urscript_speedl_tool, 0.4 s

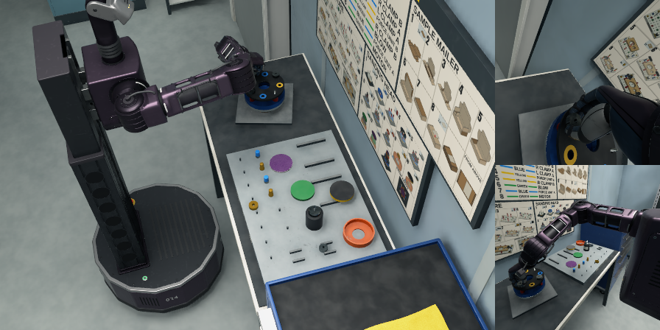R -78 1459 1573, -1 100 0, 83 0 56, 17, tips 13 23 105, 21 53 105, 5 54 106, -8 33 51, -18 33 46. Base. Camera 1577, -5 78 62, 100 7 0

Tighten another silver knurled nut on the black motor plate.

speedl(in_tool([-0.003, 0.000, -0.001, 0.00, -0.01, 1.38]), a=5)
rq_move(248)
set_thumb([-0.002, 0.002, -0.002])
set_index([0.000, 0.000, 0.000])
set_middle([0.000, 0.000, 0.000])
set_ring([0.000, 0.001, -0.005])
set_little([0.000, 0.001, -0.003])
set_base([0.000, 0.000, 0.000])
